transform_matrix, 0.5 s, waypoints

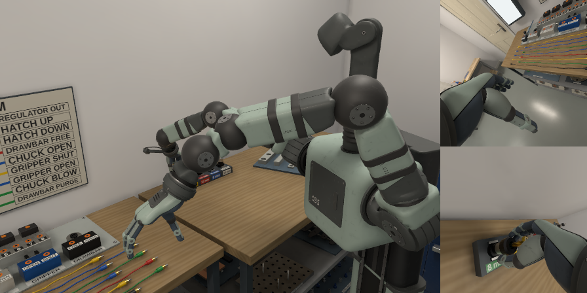R 375 -704 950, -1 2 -100, -51 -86 -1, 42, tips 12 12 105, 20 66 105, 6 66 105, -8 33 55. L 571 73 1154, 0 0 -100, -100 0 0, 81, tips 13 10 103, 18 -89 104, 3 -89 105, -11 -90 102. Base. Camera 643 697 1579, -30 -89 -35, -94 33 -3
right matrix: 0.861 -0.508 -0.008 0.375 -0.508 -0.861 0.022 -0.704 -0.018 -0.015 -1.000 0.950; gripper: 0.042; thumb: 0.012 0.012 0.105; index: 0.020 0.066 0.105; middle: 0.006 0.066 0.105; ring: -0.008 0.033 0.055
left matrix: 0.001 -1.000 -0.004 0.571 -1.000 -0.001 0.000 0.073 0.000 0.004 -1.000 1.154; gripper: 0.081; thumb: 0.013 0.010 0.103; index: 0.018 -0.089 0.104; middle: 0.003 -0.089 0.105; ring: -0.011 -0.090 0.102
base: 0.000 0.000 0.000

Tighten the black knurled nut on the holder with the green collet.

right matrix: 0.861 0.509 -0.011 0.376 0.509 -0.861 0.008 -0.703 -0.005 -0.012 -1.000 0.950; gripper: 0.041; thumb: 0.013 0.011 0.105
left matrix: 0.001 -1.000 -0.003 0.570 -1.000 -0.001 0.000 0.072 0.000 0.003 -1.000 1.155
